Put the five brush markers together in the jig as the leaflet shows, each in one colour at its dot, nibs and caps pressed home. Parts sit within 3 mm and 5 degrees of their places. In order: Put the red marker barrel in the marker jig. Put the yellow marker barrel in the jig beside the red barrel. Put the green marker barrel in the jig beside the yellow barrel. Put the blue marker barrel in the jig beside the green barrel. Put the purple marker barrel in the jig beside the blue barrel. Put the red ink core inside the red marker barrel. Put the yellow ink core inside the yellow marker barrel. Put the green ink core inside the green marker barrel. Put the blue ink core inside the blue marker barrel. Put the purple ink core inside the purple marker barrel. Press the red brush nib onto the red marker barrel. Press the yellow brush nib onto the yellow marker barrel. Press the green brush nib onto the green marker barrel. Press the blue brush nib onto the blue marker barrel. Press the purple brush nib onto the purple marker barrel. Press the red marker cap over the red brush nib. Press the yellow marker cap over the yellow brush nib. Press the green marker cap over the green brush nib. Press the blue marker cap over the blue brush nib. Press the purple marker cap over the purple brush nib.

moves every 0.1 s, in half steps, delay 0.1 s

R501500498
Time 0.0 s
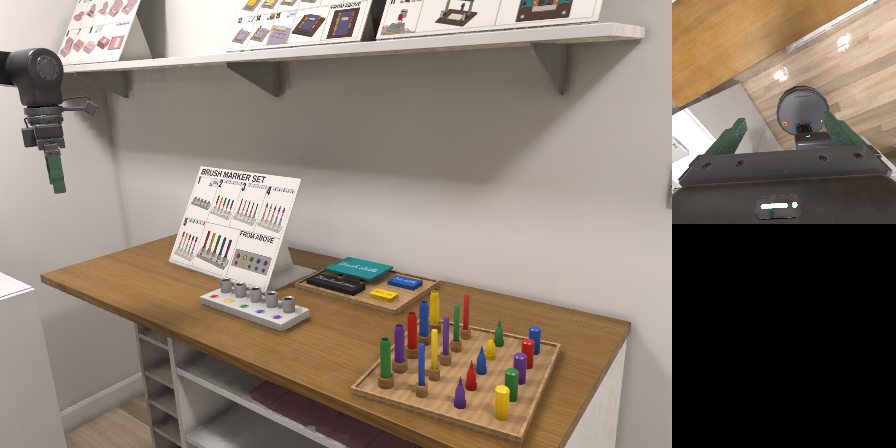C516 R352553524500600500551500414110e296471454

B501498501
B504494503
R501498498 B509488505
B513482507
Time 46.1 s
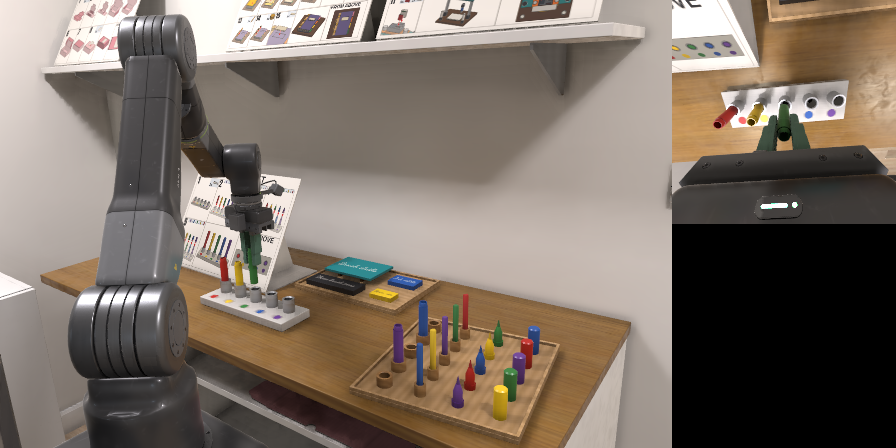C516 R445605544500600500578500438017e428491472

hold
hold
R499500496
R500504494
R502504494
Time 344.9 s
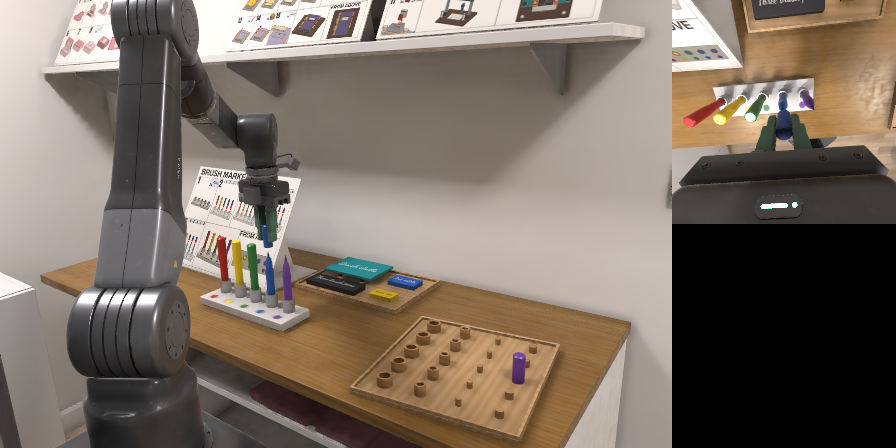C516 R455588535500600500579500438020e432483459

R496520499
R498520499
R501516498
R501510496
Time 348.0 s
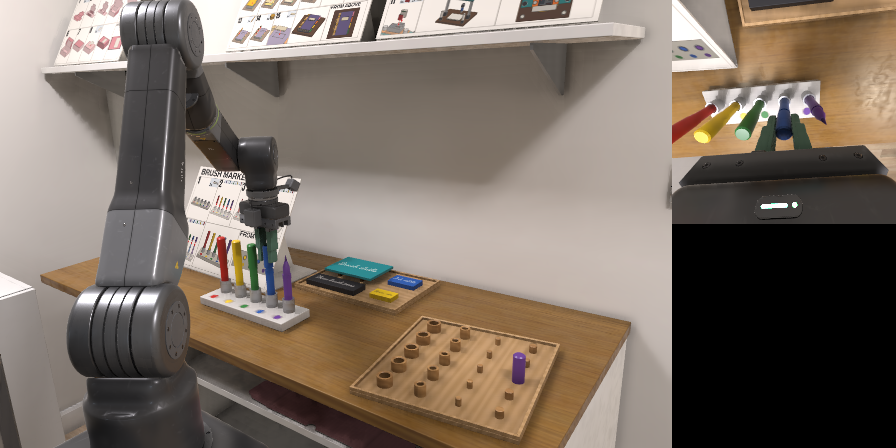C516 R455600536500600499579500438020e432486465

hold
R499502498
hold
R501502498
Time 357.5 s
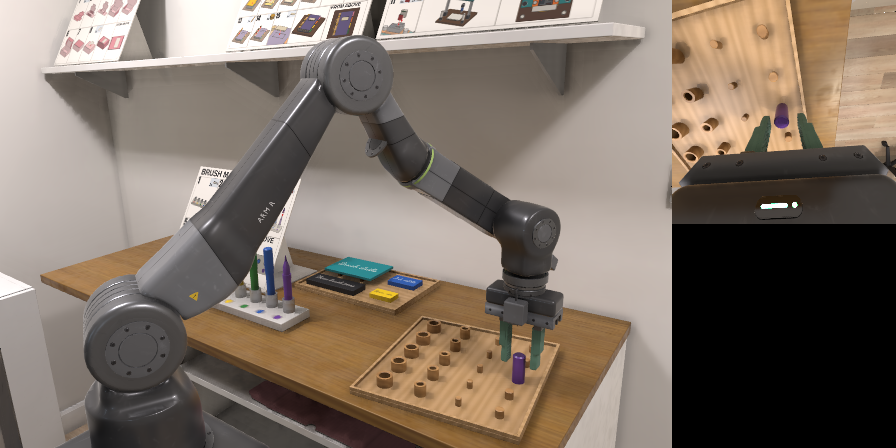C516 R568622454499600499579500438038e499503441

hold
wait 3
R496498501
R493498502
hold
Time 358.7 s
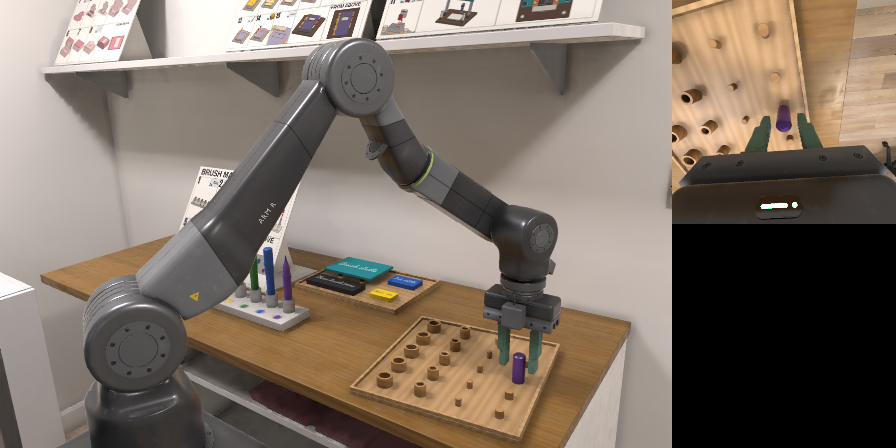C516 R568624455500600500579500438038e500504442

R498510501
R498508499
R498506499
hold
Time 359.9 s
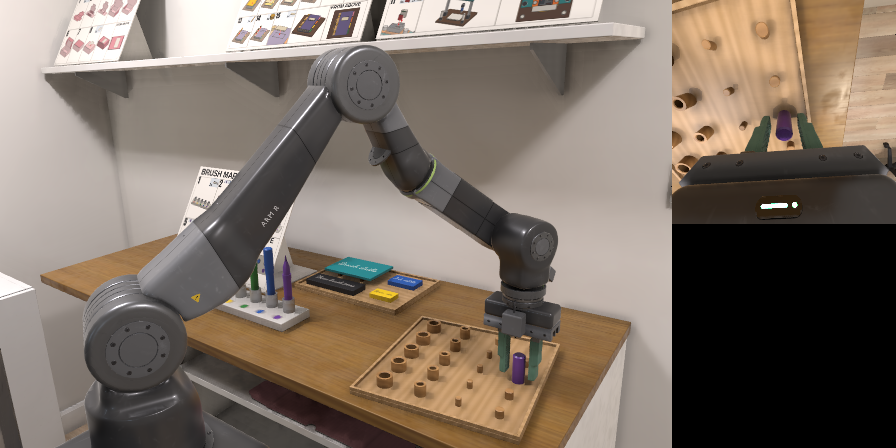C516 R568627456499600499579500438029e501506443

hold
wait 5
R498488501
R496476501
R496462499
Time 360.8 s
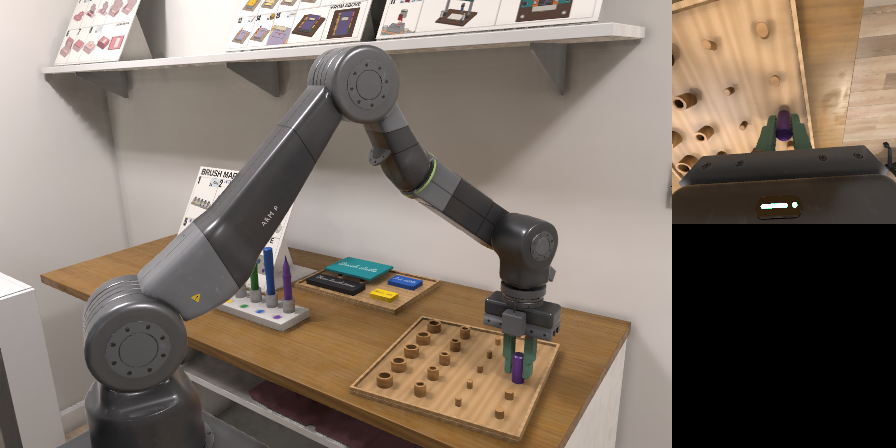C516 R568627456499600499579500438020e501506443

R496448499
R493434502
R487424509
R480418513
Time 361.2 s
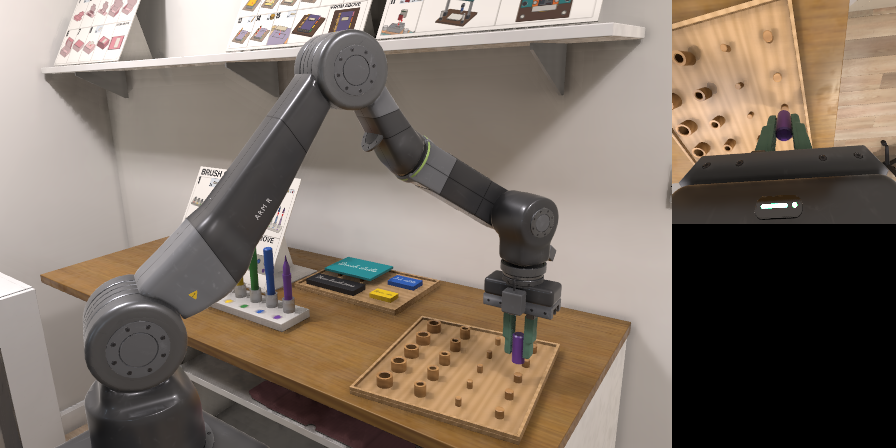C516 R568616456500600500579500438020e496500441

R471416517
R460420524
R450430530500500500500
R442440538
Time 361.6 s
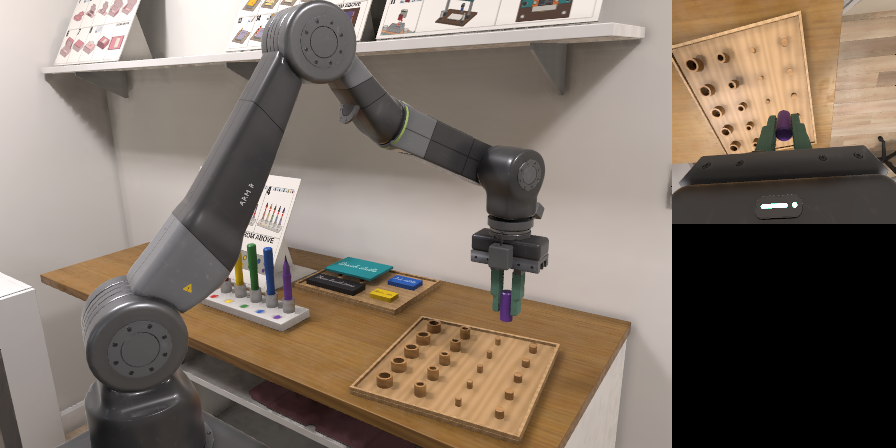C516 R562598460500600500579500438020e485491439

R434448544
R426460550
R420468557
R415476560
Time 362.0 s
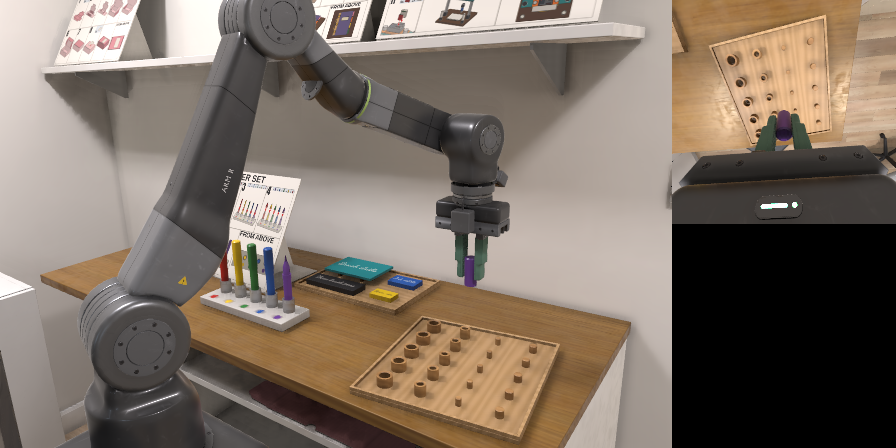C516 R548587469500600499579499438020e472484439

R413484561
R410490563
R410494563
R409494560
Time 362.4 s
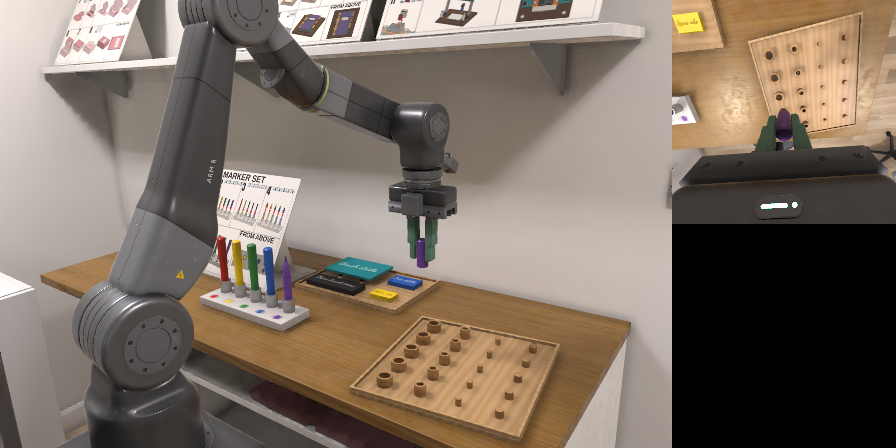C516 R529583483500600499579499438020e460480440

R409492560
R408494558
R408496558
R410496558
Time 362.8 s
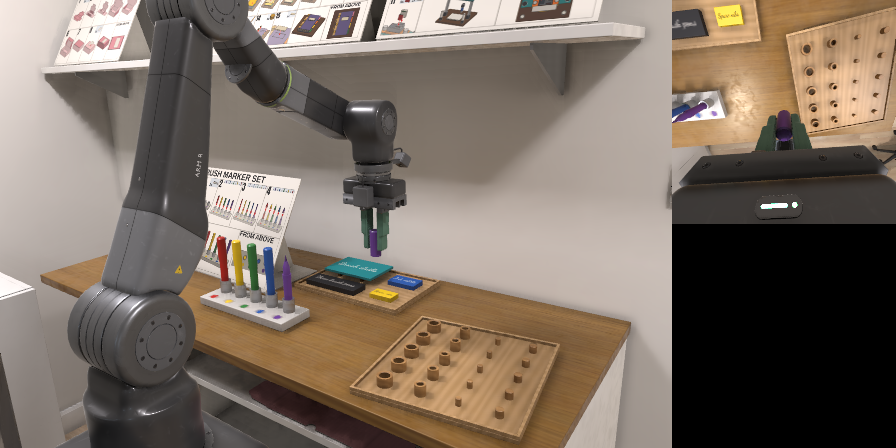C516 R509582497500600499579499438020e451478442

R410496556
R413496559
R417496562
R420500559
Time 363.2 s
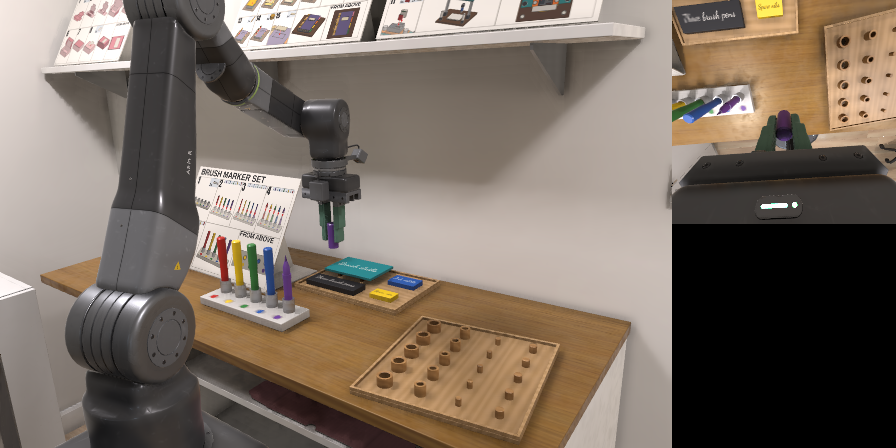C516 R489581510500600499579499438020e443477444

R423502554
R432506546
R442510538
R455516529
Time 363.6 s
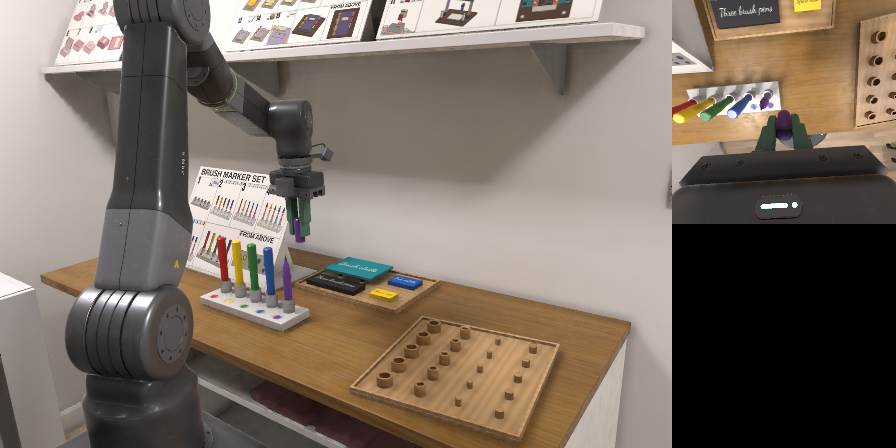C516 R473582522500600499579499438020e438479450

R468522520
R482524512
R493522504
R498512499
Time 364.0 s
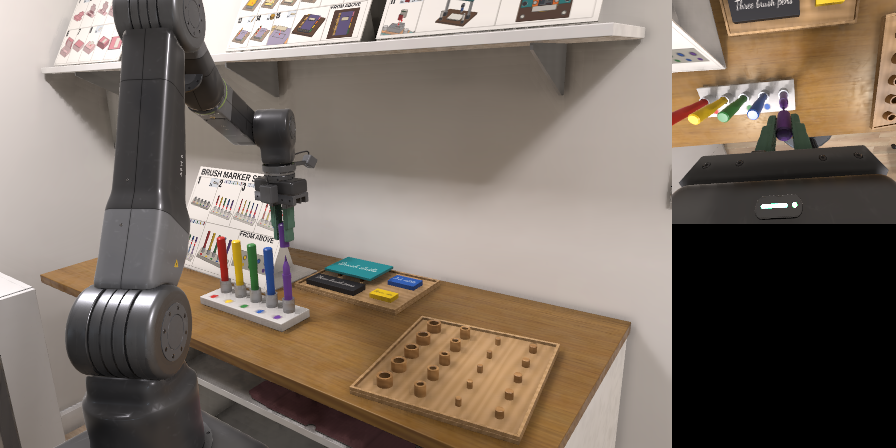C516 R465587528500600499579500438020e436480454

hold
hold
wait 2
R501498496
R504498495
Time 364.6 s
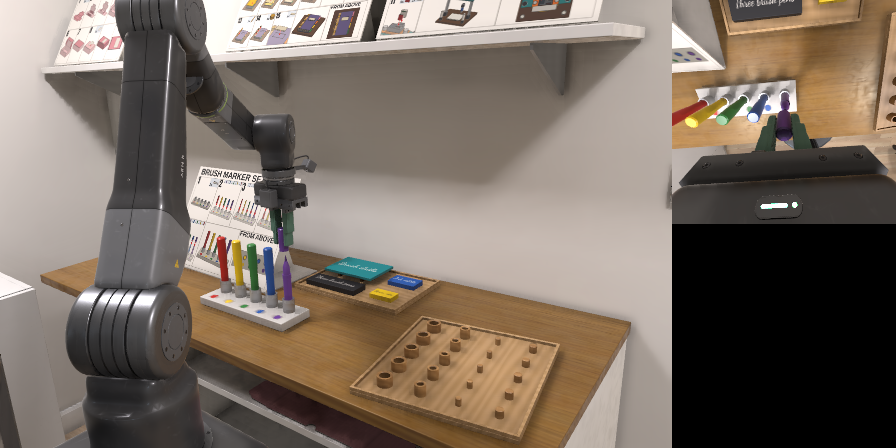C516 R465589528500600499579500438020e436481455

hold
hold
hold
R501508498
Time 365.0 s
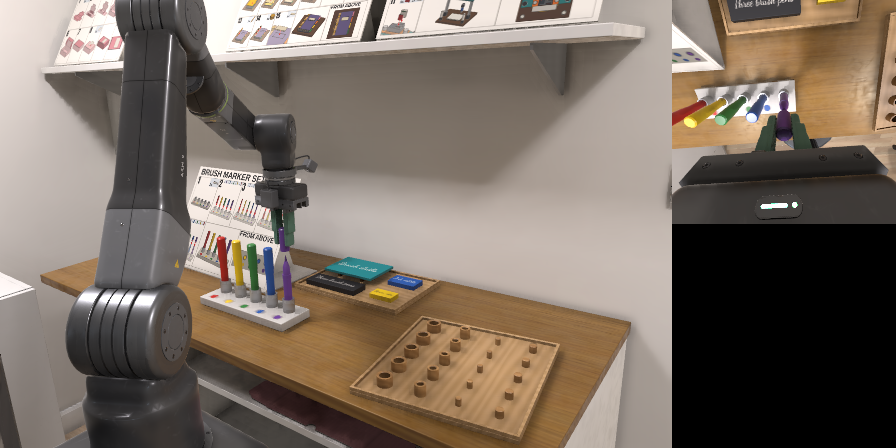C516 R465589528500600499579500438020e436481455

R501516496
R501520496
R501520496
R501516498
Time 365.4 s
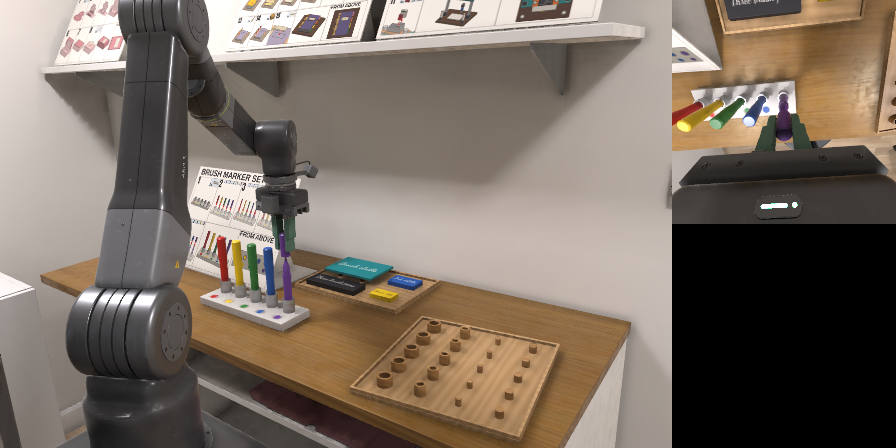C516 R466592527500600499579500438020e436482457

R500510500
hold
hold
hold
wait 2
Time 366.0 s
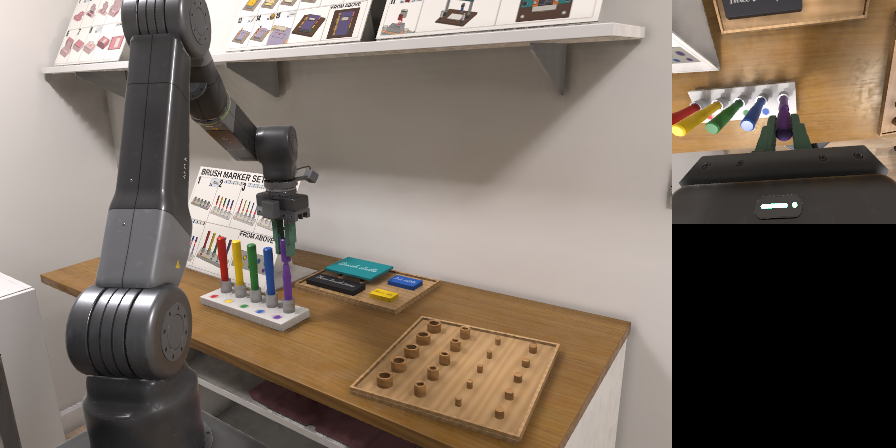C516 R466594528500600499579500438020e437482458

R499500496
R499502496
R499502498
R499502498
R499502498
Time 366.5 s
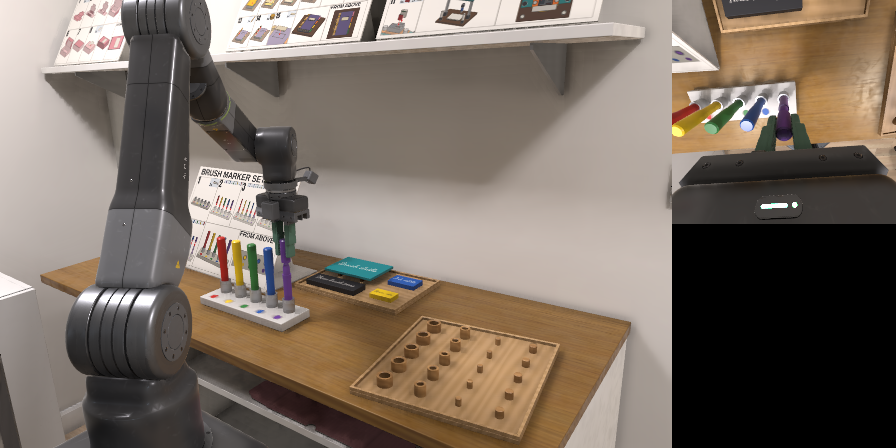C516 R465595528500600499579500438020e437482458

R499504498
R501504498
R501504498
R501506496
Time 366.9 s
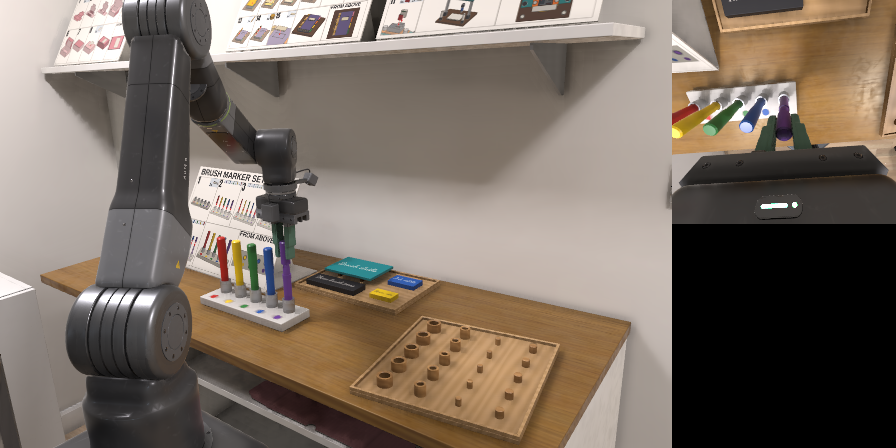C516 R465596528500600499579500438020e437483459

R501506496
R501506498
R499506498
R499506498
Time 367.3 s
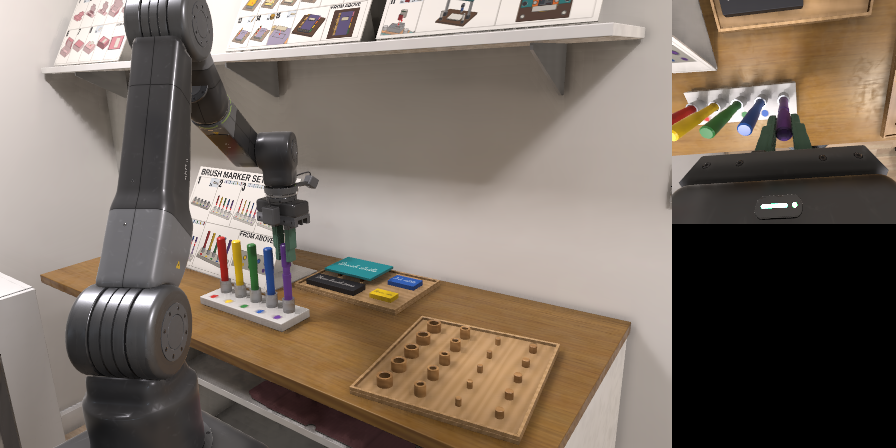C516 R465598528500600499579500438020e437483460

R499506498
R501506498
R501504498
R501504498
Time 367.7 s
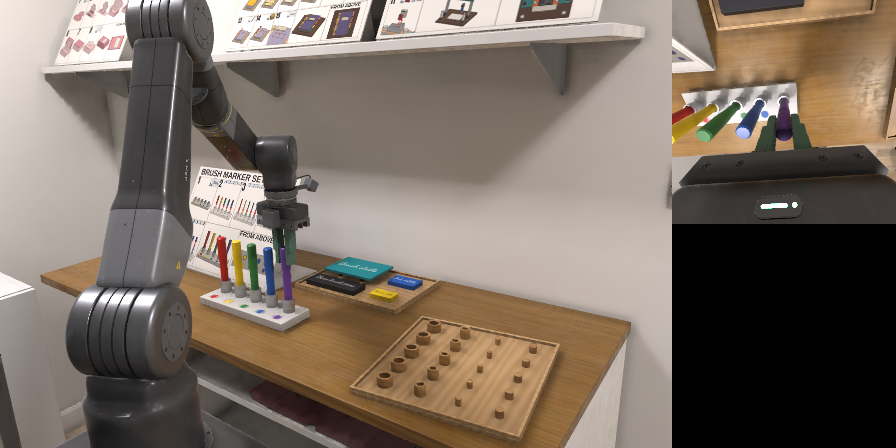C516 R465599528500600499579500438020e437484461

R499504498
R499504498
R501502498
hold
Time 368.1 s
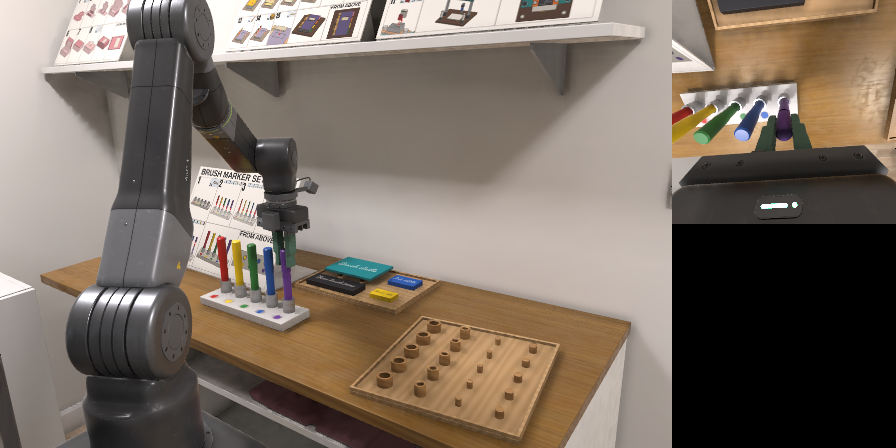C516 R465601528500600499579500438020e437484461

R501500498
R499502498
hold
R499500498
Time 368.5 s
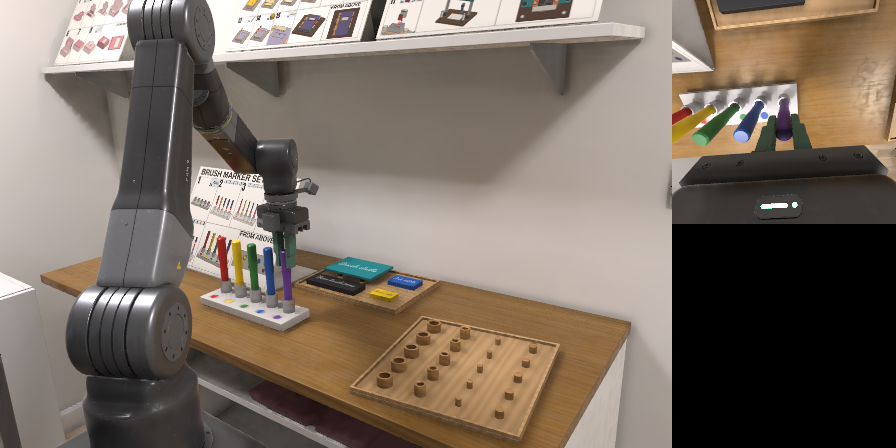C516 R465601528500600499579500438020e437484462

R501502498
R501502498
R501502496
R499502496
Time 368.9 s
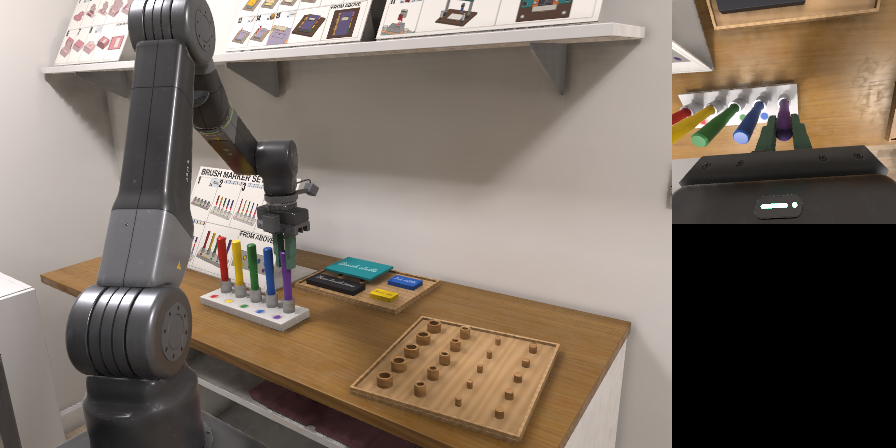C516 R465602528500600499579500438020e437485462

R499504498
hold
R501506498
R501508496
